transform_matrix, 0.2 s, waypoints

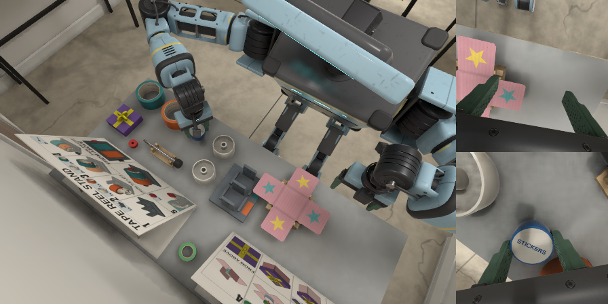R 367 -309 827, 0 0 -100, 86 -51 0, 58. L 338 204 944, 0 -1 -100, 2 100 -1, 94. Base. Camera 682 40 1644, -34 -24 -91, -56 83 -1
right matrix: 0.512 0.859 -0.004 0.367 0.859 -0.512 0.002 -0.309 0.000 -0.004 -1.000 0.827; gripper: 0.058
left matrix: -1.000 0.019 0.001 0.338 0.019 1.000 -0.008 0.204 -0.001 -0.008 -1.000 0.944; gripper: 0.094
base: 0.000 0.000 0.000

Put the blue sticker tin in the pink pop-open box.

right matrix: 0.507 0.862 -0.002 0.367 0.862 -0.507 0.002 -0.309 0.001 -0.003 -1.000 0.826; gripper: 0.051
left matrix: -1.000 0.018 0.000 0.338 0.018 1.000 -0.002 0.254 0.000 -0.002 -1.000 0.949
